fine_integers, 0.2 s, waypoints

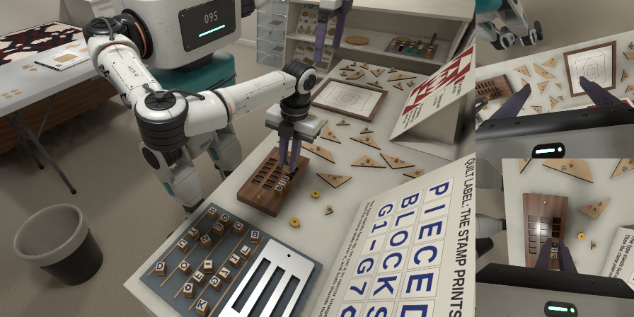R 440 -47 866, 0 0 -100, 100 5 0, 18. L 339 340 1037, 0 0 -100, 0 100 0, 128. Base. Camera 691 -540 1387, -49 56 -67, 77 63 -4
44041,-4691,86566,21618,22749,-48,1819,33923,34011,103707,-22,31411,12,12800,0,0,0

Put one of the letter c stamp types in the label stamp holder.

44143,-3977,86058,20908,23432,26,1219,33926,34009,103702,-24,31412,-5,12800,-4,3,0
